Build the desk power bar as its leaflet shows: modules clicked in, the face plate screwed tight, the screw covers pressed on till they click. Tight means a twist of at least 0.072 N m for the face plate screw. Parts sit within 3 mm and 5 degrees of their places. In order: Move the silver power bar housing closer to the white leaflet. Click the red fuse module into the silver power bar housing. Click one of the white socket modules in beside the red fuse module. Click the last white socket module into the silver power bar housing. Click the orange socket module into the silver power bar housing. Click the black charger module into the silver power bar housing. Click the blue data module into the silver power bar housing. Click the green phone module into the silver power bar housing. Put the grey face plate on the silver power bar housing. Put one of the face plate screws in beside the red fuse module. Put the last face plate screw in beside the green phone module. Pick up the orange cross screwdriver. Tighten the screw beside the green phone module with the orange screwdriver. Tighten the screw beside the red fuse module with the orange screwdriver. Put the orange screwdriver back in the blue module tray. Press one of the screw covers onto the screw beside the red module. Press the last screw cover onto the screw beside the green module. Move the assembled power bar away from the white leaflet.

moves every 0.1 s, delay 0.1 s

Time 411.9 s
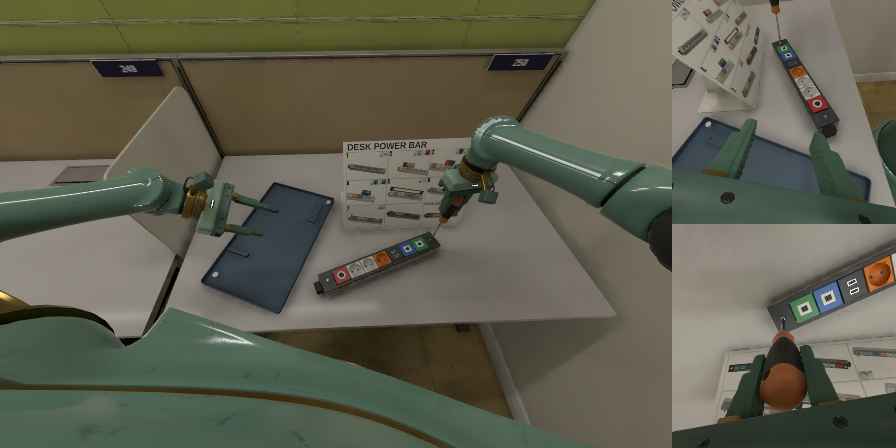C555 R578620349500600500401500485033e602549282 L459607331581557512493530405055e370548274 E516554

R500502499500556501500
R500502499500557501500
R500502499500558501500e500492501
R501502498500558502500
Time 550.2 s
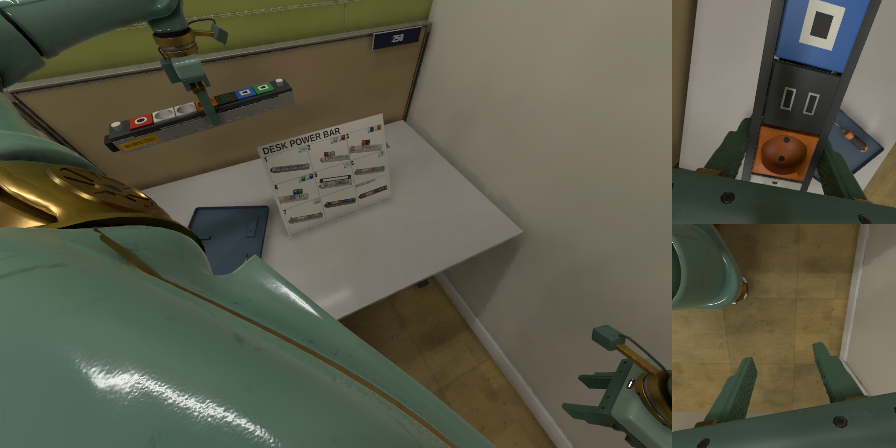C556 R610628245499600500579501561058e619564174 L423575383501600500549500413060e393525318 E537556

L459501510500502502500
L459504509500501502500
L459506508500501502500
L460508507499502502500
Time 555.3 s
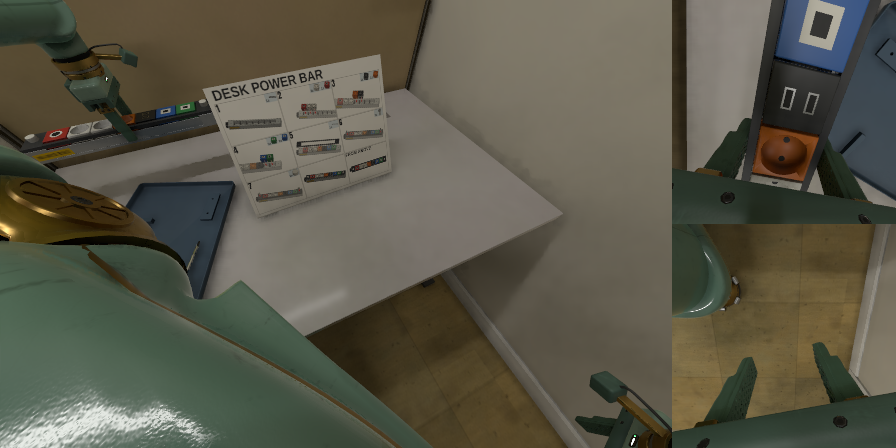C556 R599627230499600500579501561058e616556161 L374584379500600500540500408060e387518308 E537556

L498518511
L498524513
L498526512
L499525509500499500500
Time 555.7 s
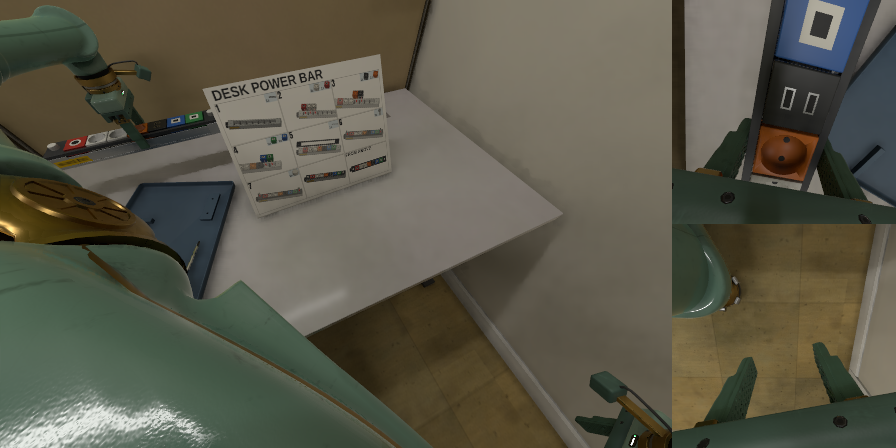C556 R599627230499600499579501561058e616556161 L373594384500600500540500408060e389526313 E537556

L499522506
L500519504
L500518502
L500518501
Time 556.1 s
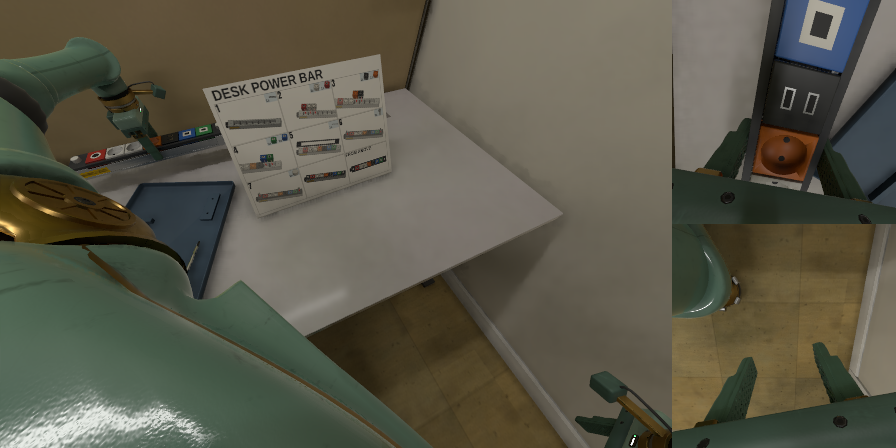C556 R599627230499600499579501561058e616556161 L372606387500600500541500409060e393537319 E537556

L500516500
L500513499
L500506498
hold
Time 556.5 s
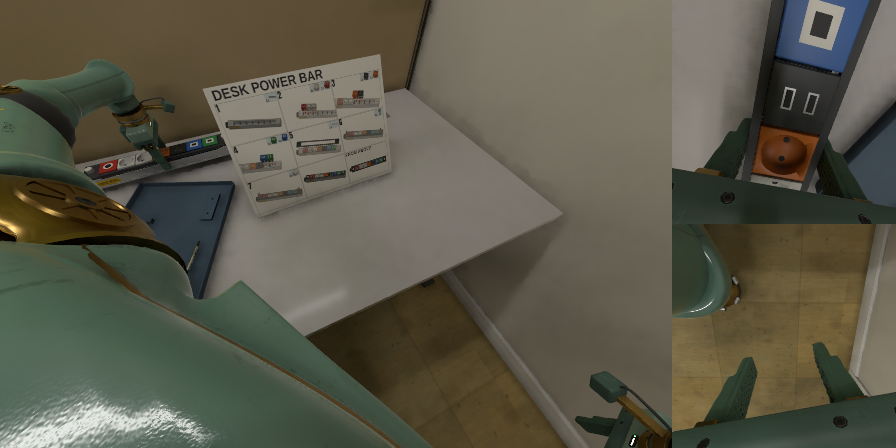C556 R599627230499600499579501561058e616556161 L372615387500600500541500409060e395544321 E537556

hold
hold
hold
hold
L500494500
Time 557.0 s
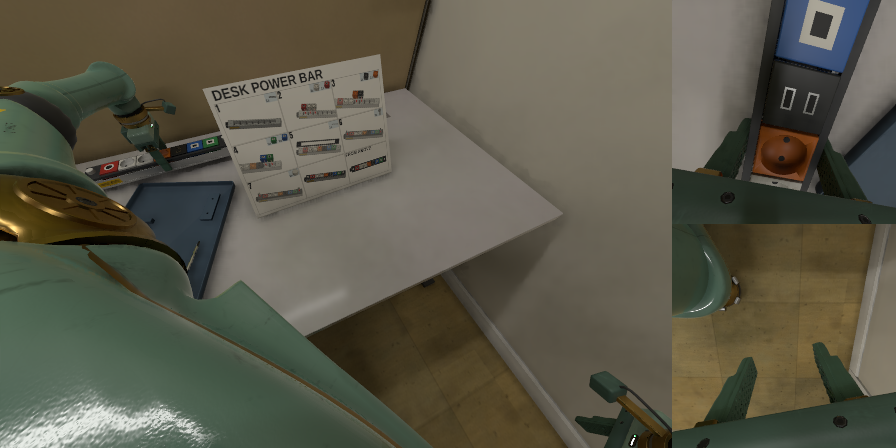C556 R599627230499600499579501561058e616556161 L372615387500600500541500409060e396544321 E537556

hold
L500494500
hold
hold
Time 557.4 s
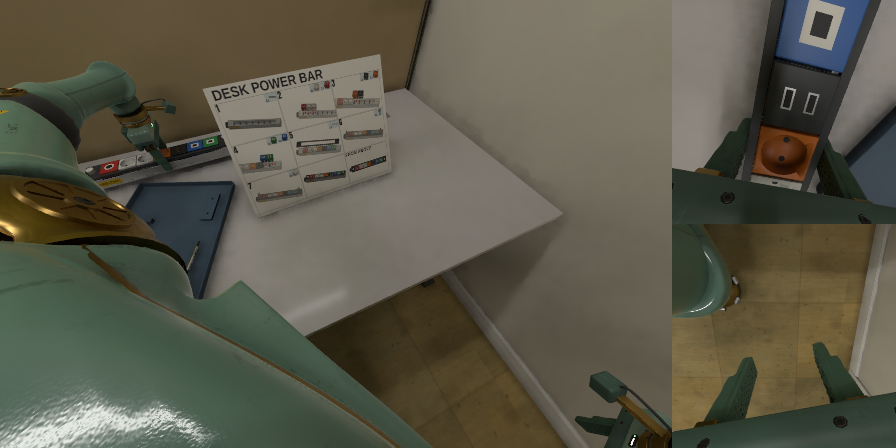C556 R599627230499600499579501561058e616556161 L372615388500600500541500409060e396545321 E537556

hold
L500496499
L500498499500501500500
L501499499
L501499499
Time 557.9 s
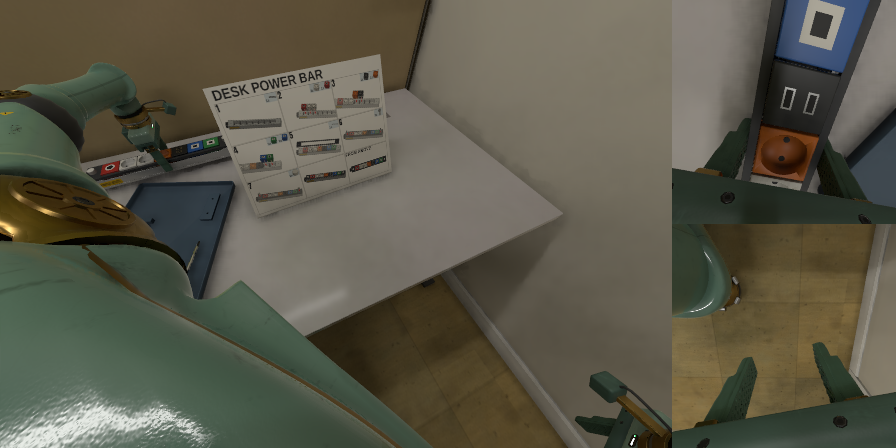C556 R599627230499600499579501561058e616556161 L372616388500600500540500408060e397545321 E537556

L500499499
L500499499
L500499499
L500500499
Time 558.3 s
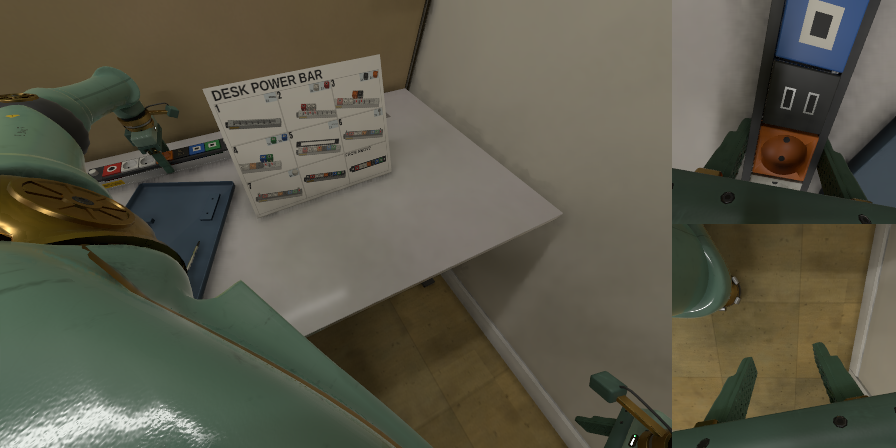C556 R599627230499600500579501561058e616556161 L372618388499600500540500408060e397547322 E537556

L500502499
L500495499500500500500
hold
hold
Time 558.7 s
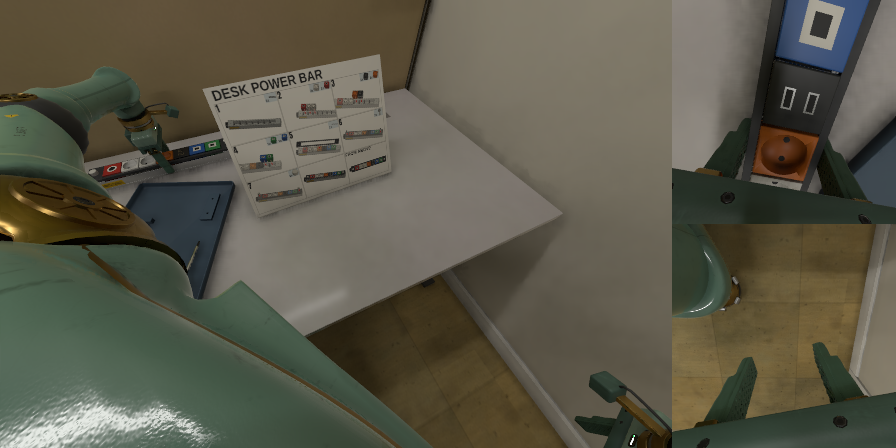C556 R599627230499600499579501561058e616557161 L372618388499600500540500408060e397546322 E537556

hold
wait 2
L500496499500500499500
L500497499500500498500
L501498499
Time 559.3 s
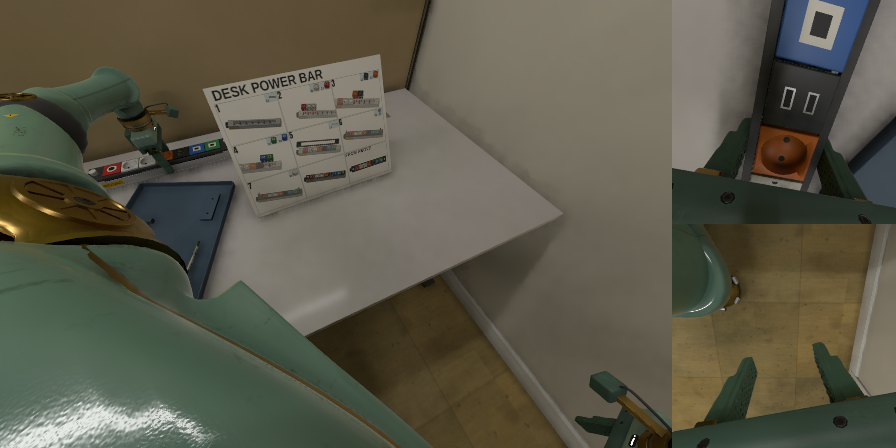C556 R599627230499600499579501561058e616556161 L372618388499600500540500408060e397546322 E537556

L501499499
hold
L501503499500500498518
hold
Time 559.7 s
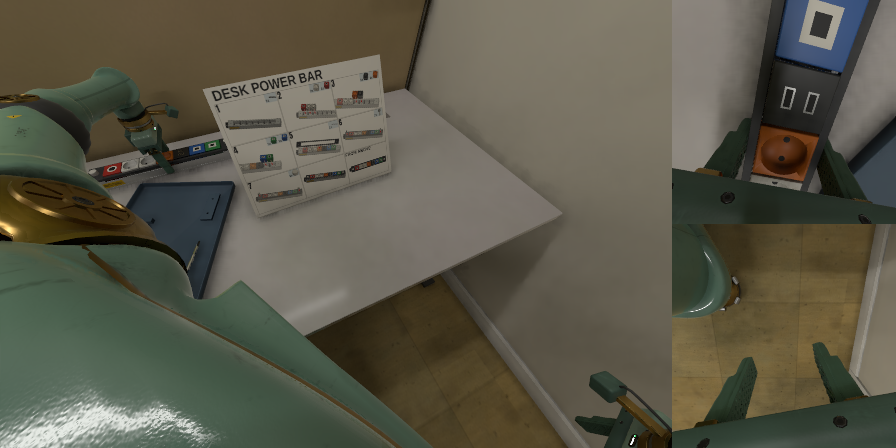C556 R599627230499600500579501561058e616557162 L372618388500600500540500408060e397547322 E537556

hold
hold
L500500499501500500500
L498499500503500501500
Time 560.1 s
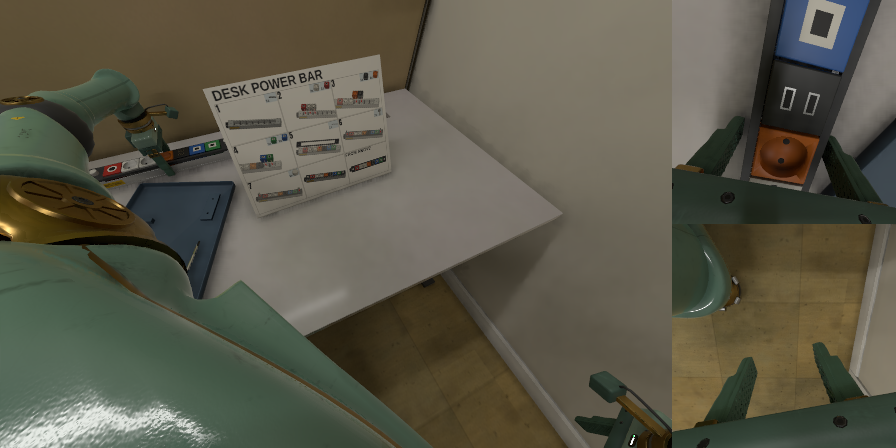C556 R599627230499600500579501561058e616557162 L372619388501600500540500408078e398548323 E537556

L498497500505500502500
L500495500509500504500
L501494500511500505500
L500494499513500505500
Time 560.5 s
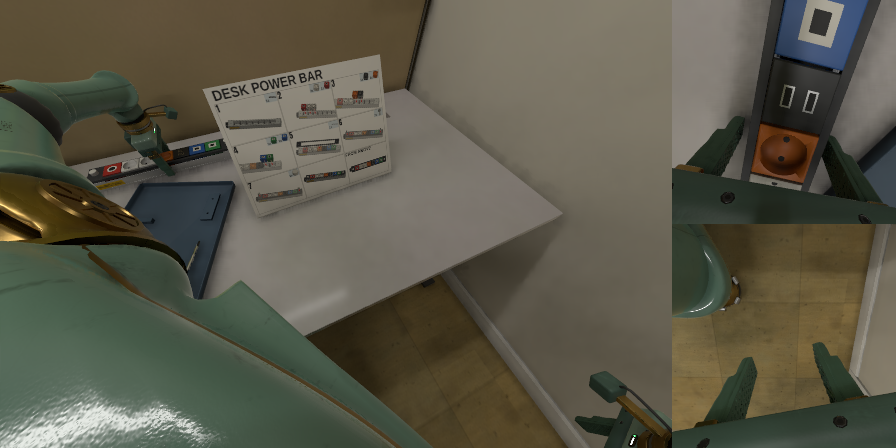C556 R599627230499600500579501561058e616557162 L372618389497600508540509409078e392539318 E537556

L499494499514499505500
L499493499514499506500
L500493499513500505500
L500495499510501504500
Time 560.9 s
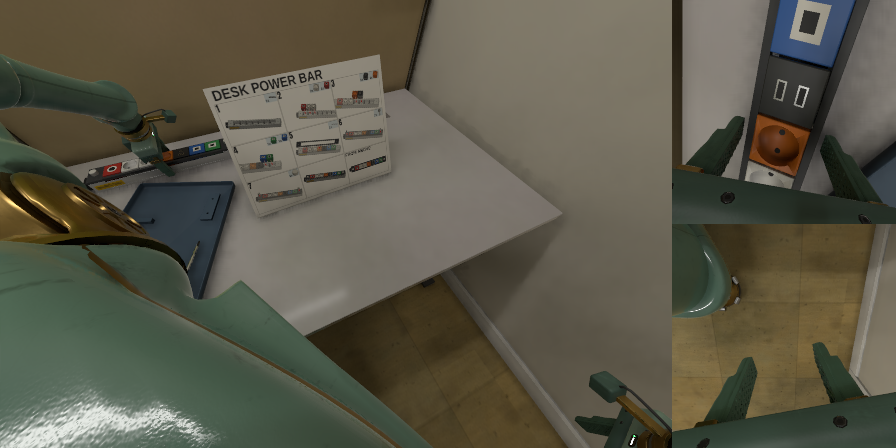C556 R599627230499600500579501561058e616557162 L371615388488595528539530413078e390523315 E537556

L501497500508500503500
L501498500
hold
hold
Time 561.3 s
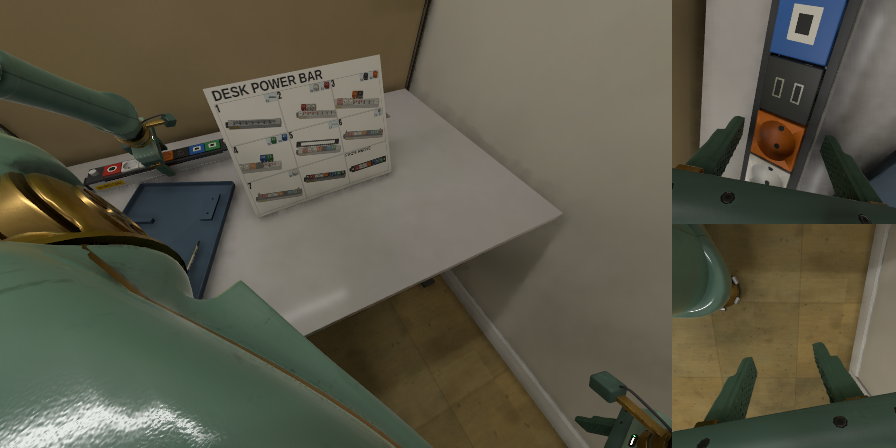C556 R599627230499600500579501561058e616557162 L372614388484591539537542417078e392516314 E537556

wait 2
L500500500
L500501500
hold
L500500500
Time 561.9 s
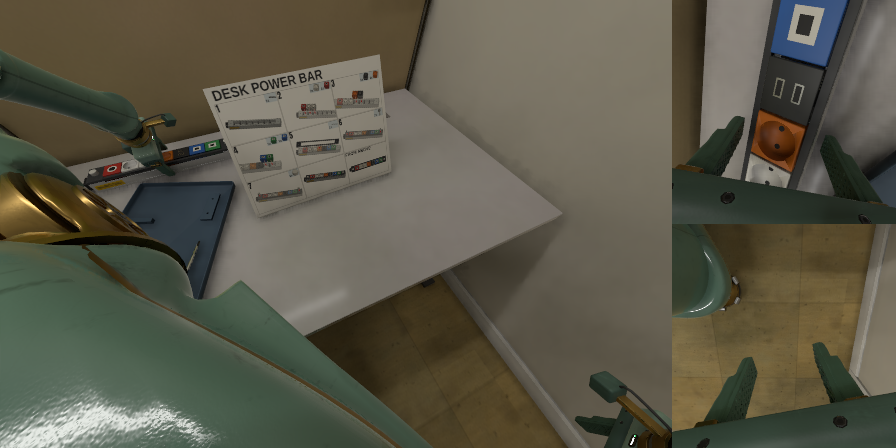C556 R599627230499600500579501561058e616557162 L372614388484591538537542417078e391517314 E537556

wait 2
L499499502
L497499505501501501500
L496499507
L496499507500500501500
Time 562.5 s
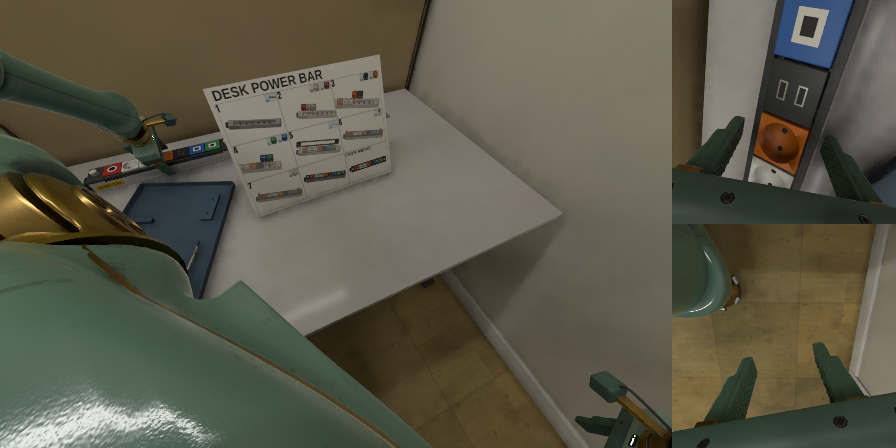C556 R599627230499600500579501561058e616557162 L371614389484591539537542417078e391518314 E537556

L495499511
L493499515
L492499516
L491499518
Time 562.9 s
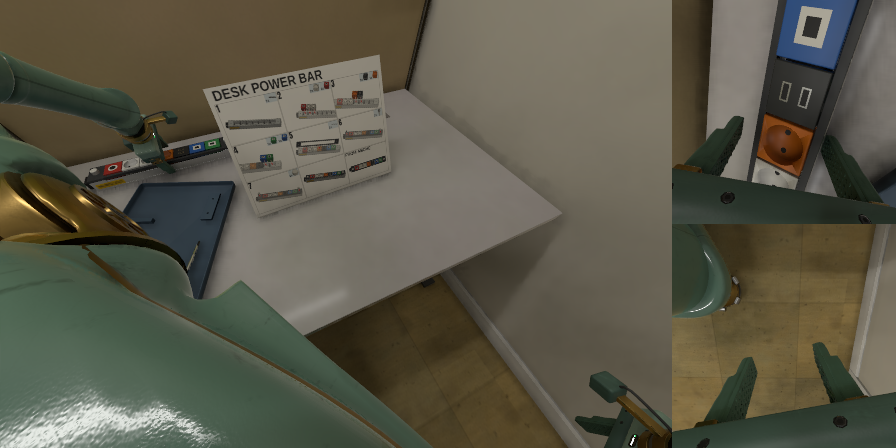C556 R599627231499600500579501561058e616557162 L370614392483591537537541416079e391522315 E537556

L491499519
L492499518
L492499516
L492499517
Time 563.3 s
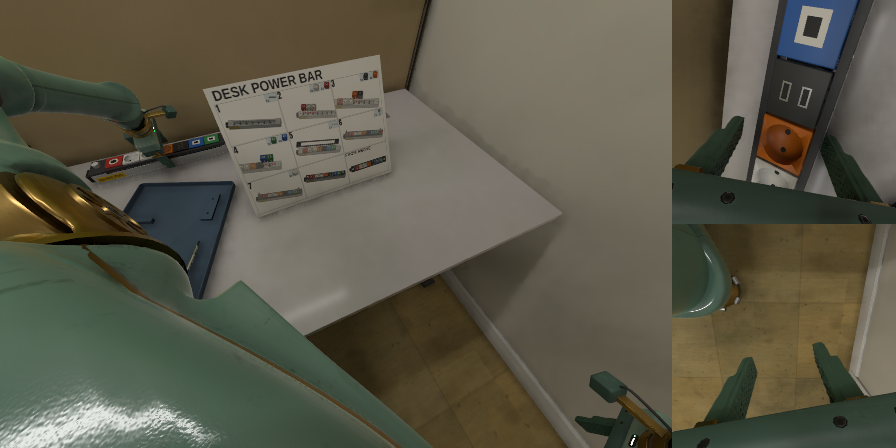C556 R599627230499600500579501561058e616557162 L367614399483591537537541416079e391529316 E537556

L493499517
L493499515
L494499513
L494499511
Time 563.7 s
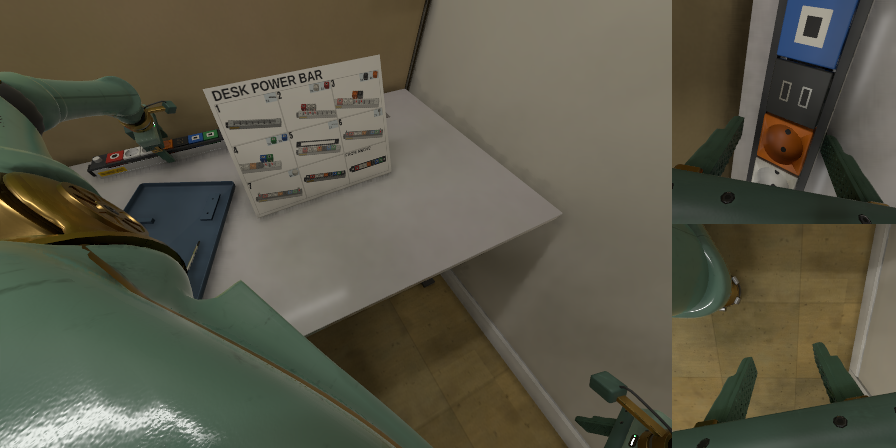C556 R599627230499600500579501561058e616557162 L365614404483591538536541416079e392539318 E537556

L495500509
L496500507
hold
L498500504
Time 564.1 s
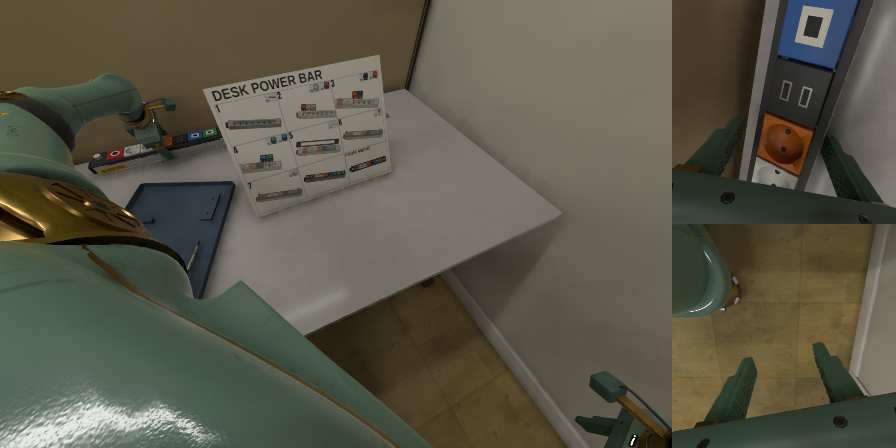C556 R599627231499600500579501561058e616557162 L363614407483591538536541417079e395545321 E537556

hold
hold
L499500501
L500498499
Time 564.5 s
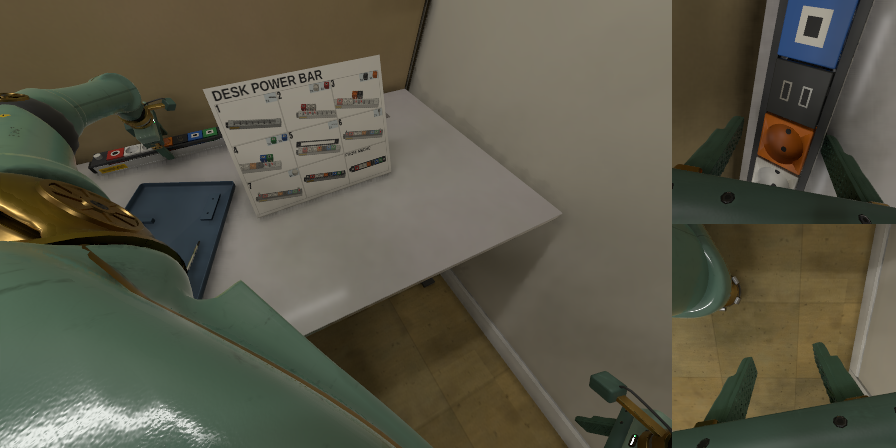C556 R599627231499600500579501561058e616557162 L363614407483591538536541417079e395546321 E537556

L502489494
L504476489
L508466480498500499500
L511461473495500497500
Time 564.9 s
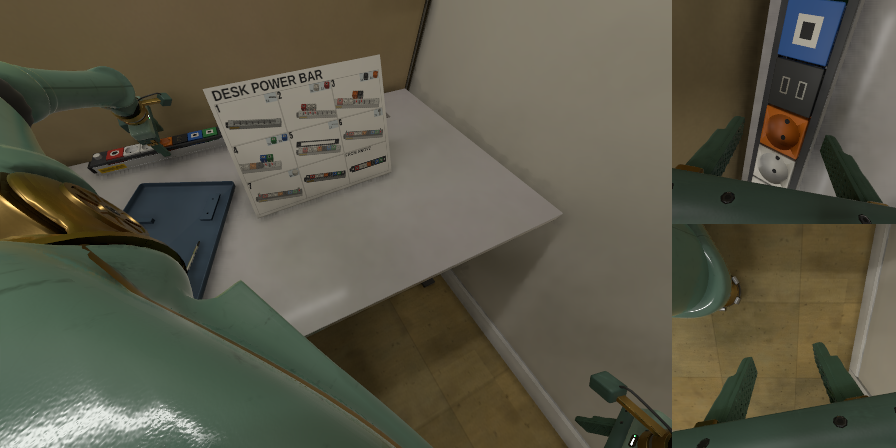C556 R599627230499600500579501561058e616557162 L365607404483590539536543417078e392535318 E537556

L512461466492500496500
L513463463489500495500
L513464461487500494500
L513465463488500494500
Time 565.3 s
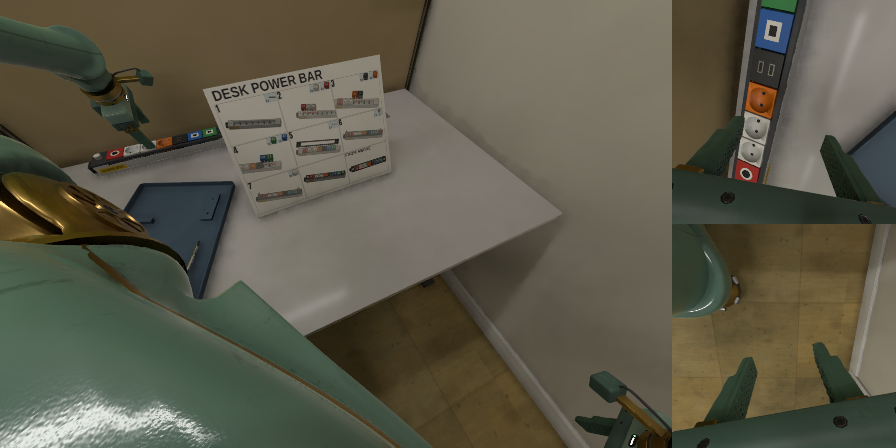C556 R599627230499600500579501561058e616557162 L370591389488595528539530413078e391512311 E537556

L511470469490500495500e498479482
L508478476492500497500e498487486
L504489487495501498500
hold
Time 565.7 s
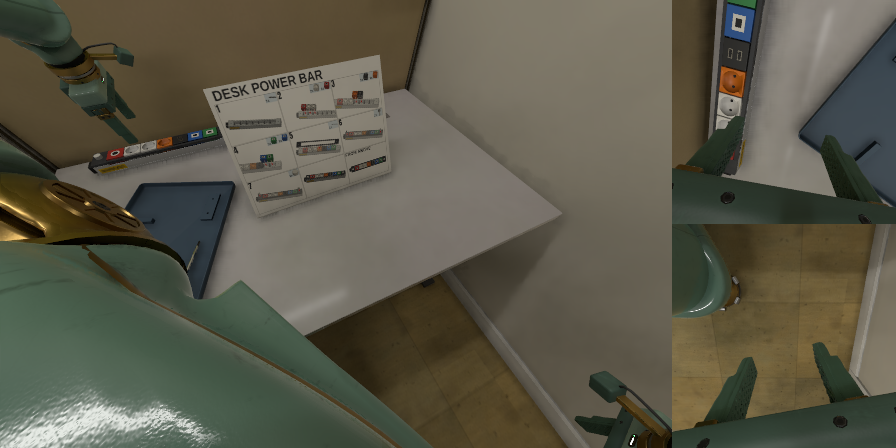C556 R599627231499600500579501561058e616557162 L374580378493599516540517410078e391501303 E537556

L500499499499500499500
hold
hold
hold
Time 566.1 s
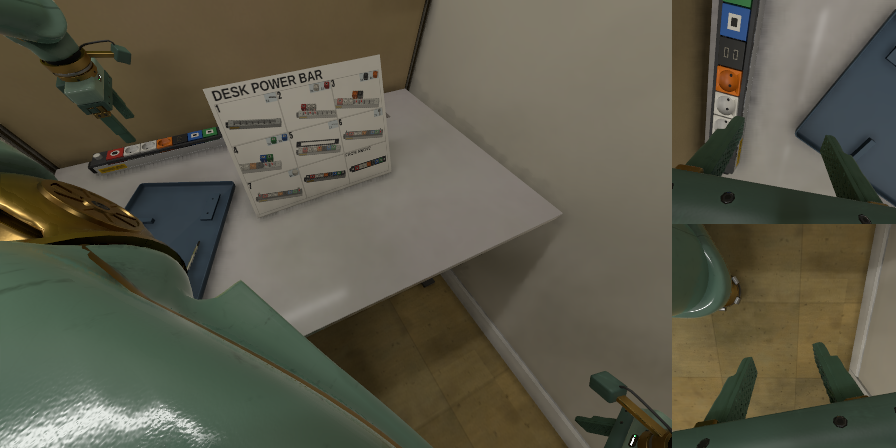C556 R599627230499600500579501561058e616557162 L374580377494599514540516410078e390501303 E537556

hold
hold
hold
hold
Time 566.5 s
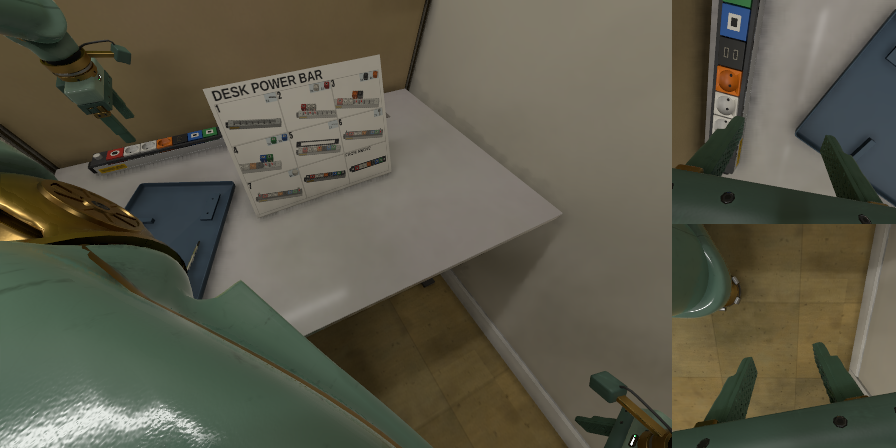C556 R599627230499600500579501561058e616557162 L374580377494599514540515410078e390501303 E537556

hold
hold
hold
hold
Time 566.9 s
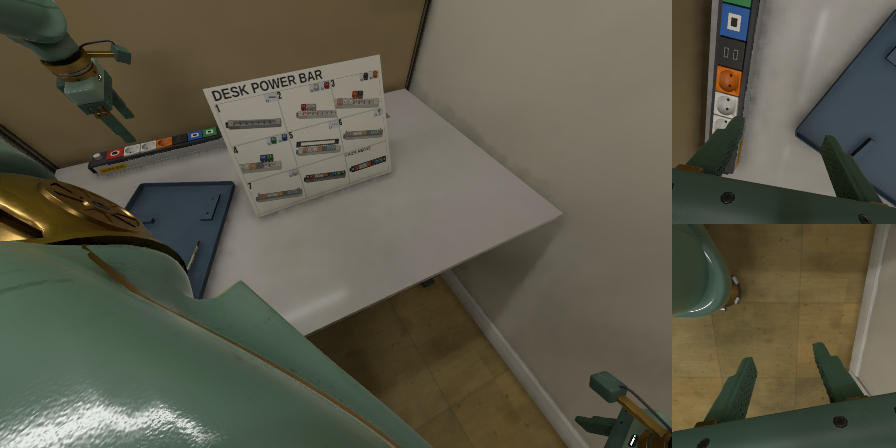C556 R599627230499600500579501561058e616557162 L374580377494599514540515410078e390501303 E537556

done
